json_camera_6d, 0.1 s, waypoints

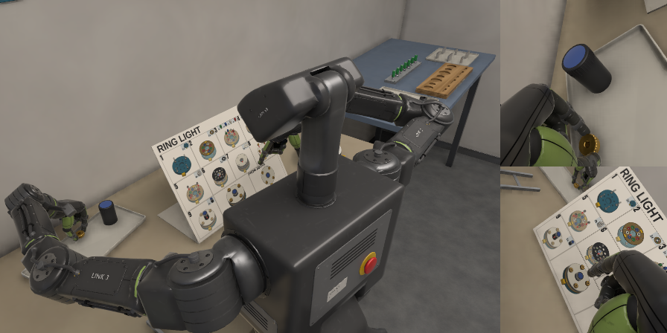R 87 -13 1055, 1 84 54, -100 -3 7, 72, tips 15 -12 123, 15 105 124, 7 44 75, -10 40 67, -21 39 59. L -491 189 1097, 2 83 55, -26 54 -80, 10, tips 15 -28 124, 15 -63 125, 7 -44 64, -10 -42 57, -22 -41 52. Base. Camera 1614, -2 -83 -55
{"right": {"position": [0.087, -0.013, 1.055], "rotation": [-0.074, 0.542, -0.837, -0.997, -0.030, 0.069], "gripper": 0.072, "thumb": [0.015, -0.012, 0.123], "index": [0.015, 0.105, 0.124], "middle": [0.007, 0.044, 0.075], "ring": [-0.010, 0.040, 0.067], "little": [-0.021, 0.039, 0.059]}, "left": {"position": [-0.491, 0.189, 1.097], "rotation": [0.964, 0.129, -0.232, -0.265, 0.536, -0.802], "gripper": 0.010, "thumb": [0.015, -0.028, 0.124], "index": [0.015, -0.063, 0.125], "middle": [0.007, -0.044, 0.064], "ring": [-0.010, -0.042, 0.057], "little": [-0.022, -0.041, 0.052]}, "base": [0.000, 0.000, 0.000]}

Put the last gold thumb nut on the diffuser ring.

{"right": {"position": [0.087, -0.013, 1.054], "rotation": [-0.082, 0.547, -0.833, -0.997, -0.034, 0.076], "gripper": 0.072, "thumb": [0.016, -0.012, 0.123], "index": [0.015, 0.106, 0.124], "middle": [0.007, 0.044, 0.075], "ring": [-0.010, 0.040, 0.067], "little": [-0.021, 0.039, 0.059]}, "left": {"position": [-0.491, 0.179, 1.090], "rotation": [0.964, 0.130, -0.232, -0.265, 0.536, -0.801], "gripper": 0.000, "thumb": [0.015, -0.036, 0.122], "index": [0.016, -0.055, 0.123], "middle": [0.007, -0.044, 0.064], "ring": [-0.010, -0.042, 0.057], "little": [-0.022, -0.041, 0.052]}, "base": [0.000, 0.000, 0.000]}
